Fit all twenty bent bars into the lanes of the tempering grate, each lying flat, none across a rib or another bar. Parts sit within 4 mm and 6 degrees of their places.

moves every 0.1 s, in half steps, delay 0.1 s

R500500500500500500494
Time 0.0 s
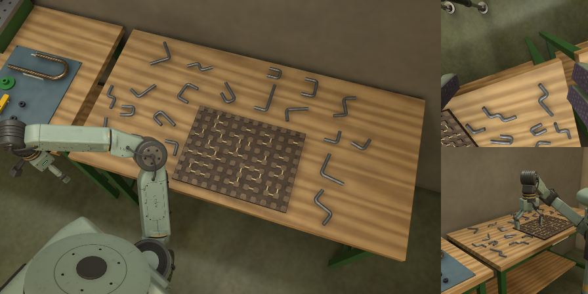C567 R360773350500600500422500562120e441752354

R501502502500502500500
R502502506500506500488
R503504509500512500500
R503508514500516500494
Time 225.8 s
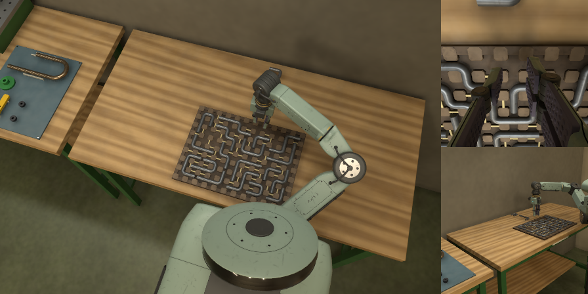C567 R532813415499600499595500469028e592765347

R530500583
R531504580502500499504
R527510575
R522514564501502497497
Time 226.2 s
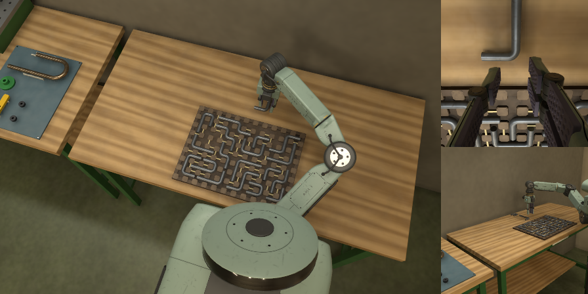C567 R538814432499600499595500469032e586768356

R515516552
R510520537504500499500
R508522525
R504514511
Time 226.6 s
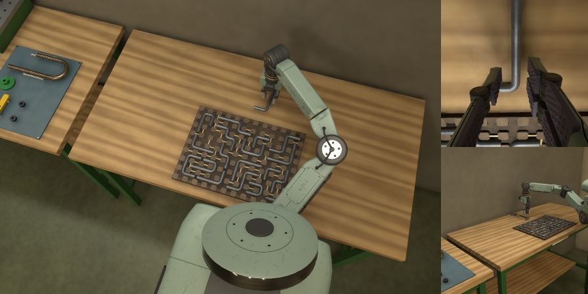C567 R541818443500600500595500468030e581771363

hold
R500500500
hold
R500502500
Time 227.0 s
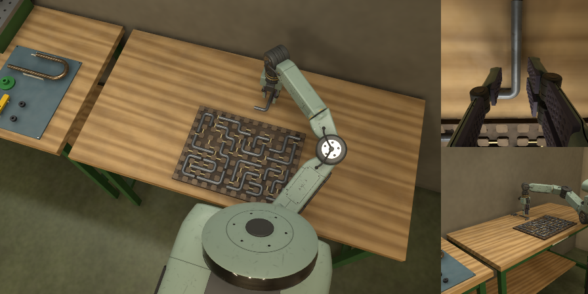C567 R541819443500600500595500468030e581771363

R502506499
R504512499
R504520499
R502524499
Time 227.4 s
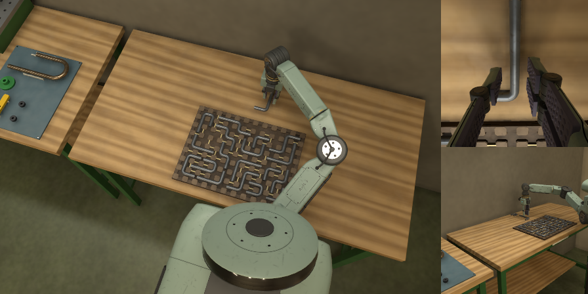C567 R542821443500600500595500468030e582772363

R502522499
R500518500
R500514500
R500508500
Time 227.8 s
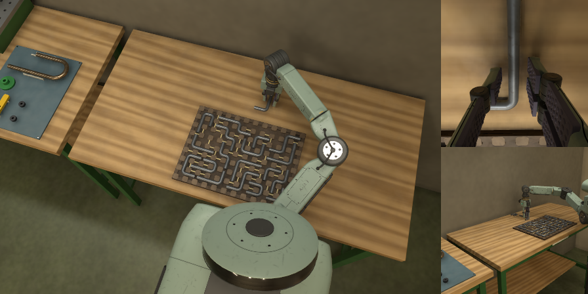C567 R542825443500600500595500468030e583774363

hold
hold
R500500500500502500470
hold
hold
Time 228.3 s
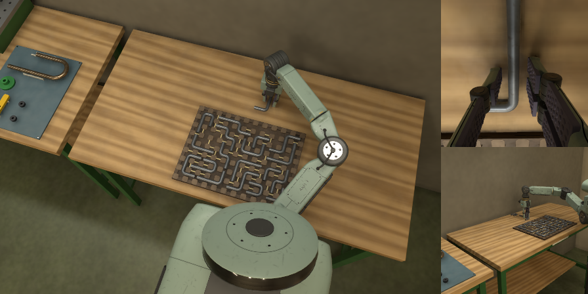C567 R542826443500600500595500468025e583775363

hold
hold
hold
hold
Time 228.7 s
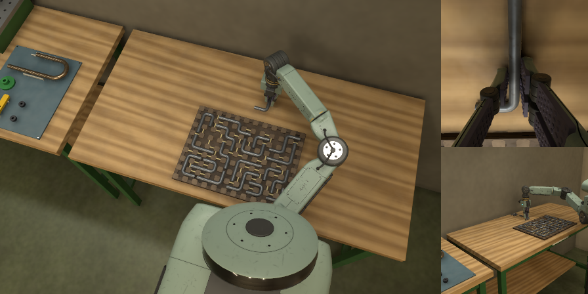C567 R542826443500600500595500467013e583775363

hold
hold
hold
R500494500
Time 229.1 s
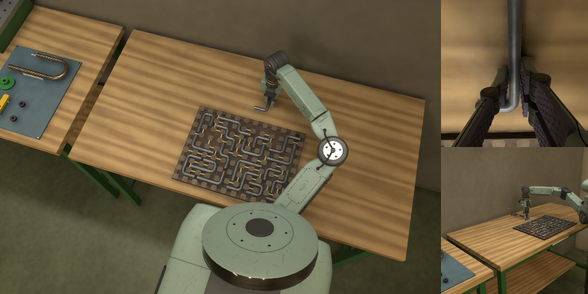C567 R542826443500600500595500467013e583775363

R500488500
R500474500
R499466498500498500500
R499460496500496500500
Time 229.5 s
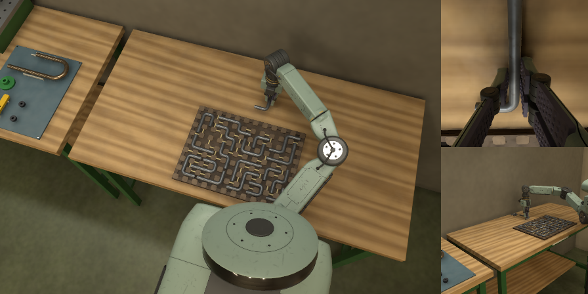C567 R542823443500600500595500467013e583773363

R498462494500492500500
R497468491500486500500
R497478486500480500500
R498486482498474501500
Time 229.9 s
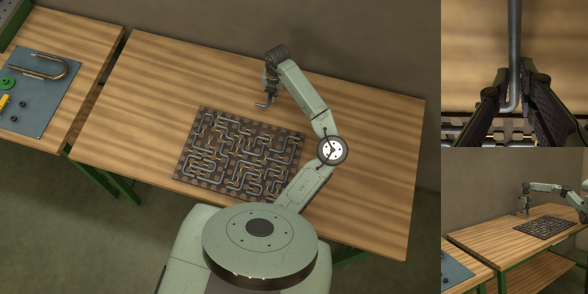C567 R542816442500600500596500474013e582770362

R496490476498470501500
R495494474500466500500
R495498474500464500500
R495500472498464501500e518512490
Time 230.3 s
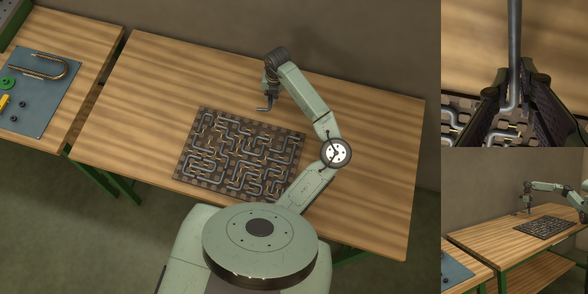C567 R541813437500600500600500496013e584770359

R497500473498464501500
R495500474500464500500
R495500472500464500500
R495498472498464501500
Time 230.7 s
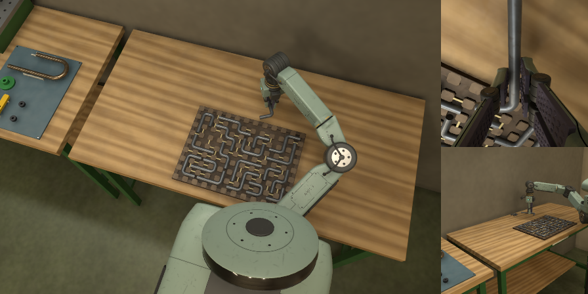C567 R540814431500600500597500523013e588772357

R495498472498464501500
R495500472500464500500
R495500472500464500500
R495498474498464501500
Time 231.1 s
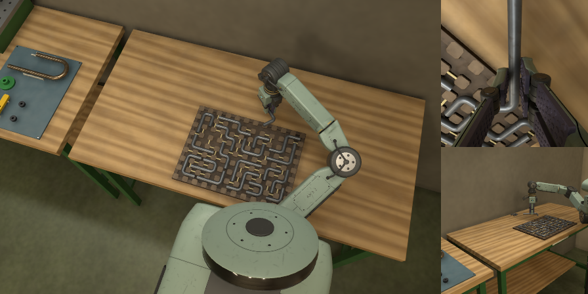C567 R539814425500600500587499549013e591773354

R495498474498464501500
R495498474500464500500
R495498472500462500500e509496482
R497500472498464501500e508484478
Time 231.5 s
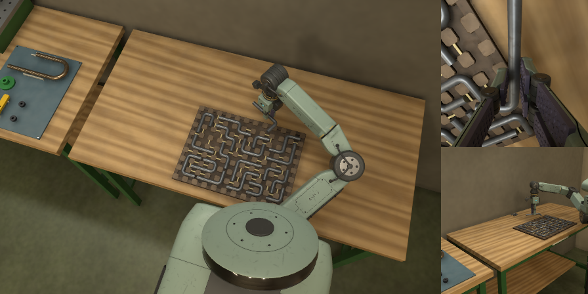C567 R538814419500600501568499574013e594774350

R497500473498464501500
R495500474500466500500
R496504476500468500500
R497508480498472501500
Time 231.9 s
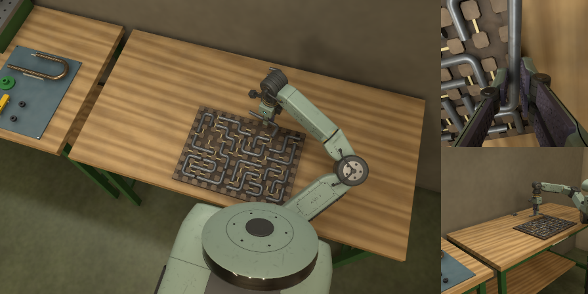C567 R537814413500600500548500588013e595774348

R497510484498478501500
R498514488500484500500
R499516492500490500500
R499512496
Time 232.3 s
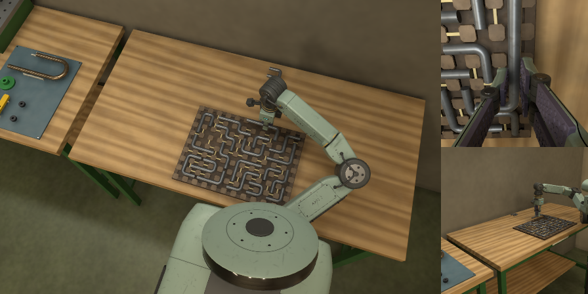C567 R536816410500600500532500595013e597777346

hold
hold
hold
hold
R500502500
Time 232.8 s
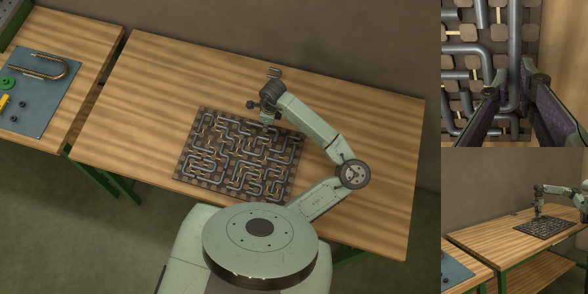C567 R536818409500600500531500595013e598778346

R502506499500498500500
R502508499
R502508499
R500508500
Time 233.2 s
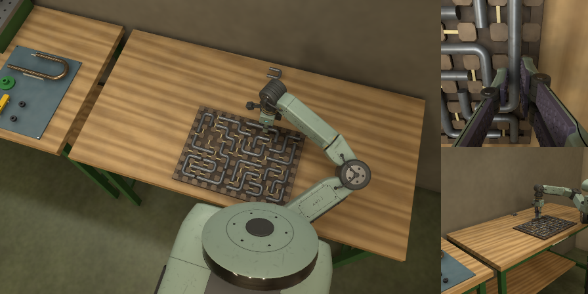C567 R536820409500600500530500595013e598779346

R500508500
R500508500
R502508499
R502508499
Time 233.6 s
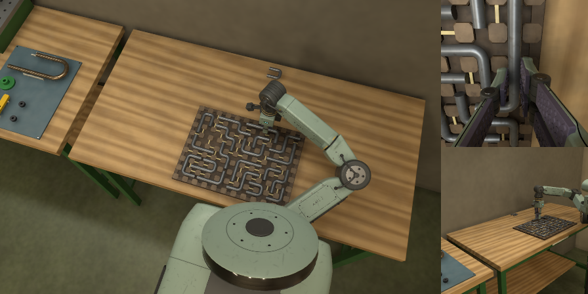C567 R537822409500600500530500595013e598780346

R500508500
R500504500
R500502500
hold
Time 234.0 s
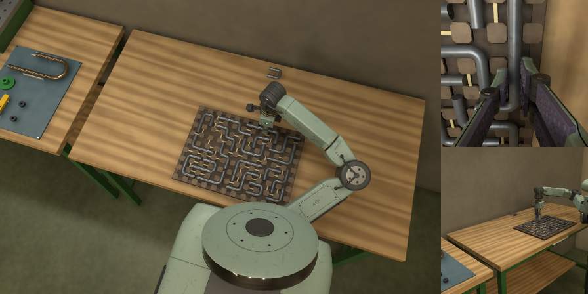C567 R537823409500600500530500595013e599780346

hold
hold
R500500500500500500514
R500500500500500500508
hold
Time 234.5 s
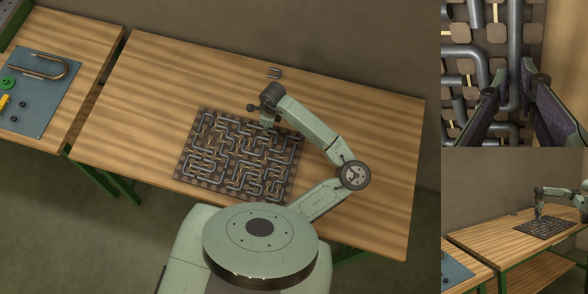C567 R537824409500600500530500595020e599781346

hold
hold
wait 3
R500496500
R500488500
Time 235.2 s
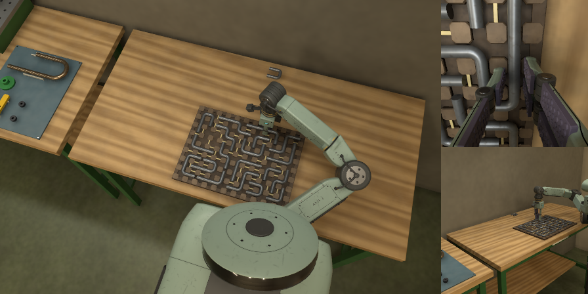C567 R537823409500600500530500595021e599781346

R499478498
R500470500500500500504
R501470510
R503476520
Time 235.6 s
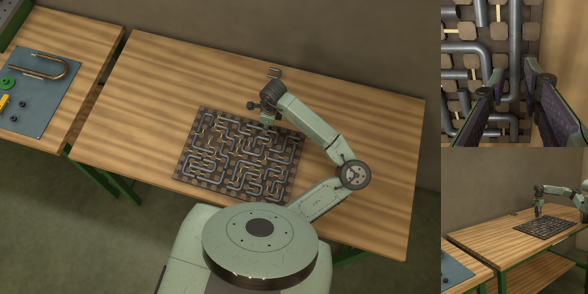C567 R537818410500600500530500595025e598778346

R505482534
R508486548
R508492563
R507496576
